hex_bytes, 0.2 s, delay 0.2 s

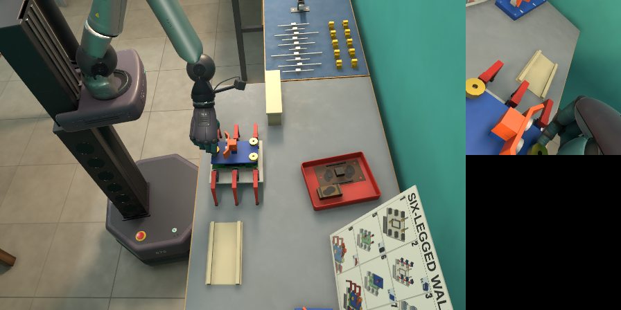R -152 854 631, -1 100 0, -4 0 -100, 9, tips 15 29 124, 16 63 125, 7 45 63, -10 42 56, -22 42 51. Base. Camera 972, -9 81 58, 99 12 0

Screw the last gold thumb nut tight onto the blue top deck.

7FF809801801805985FFF800800800800800800800800800800800800800800800800800800
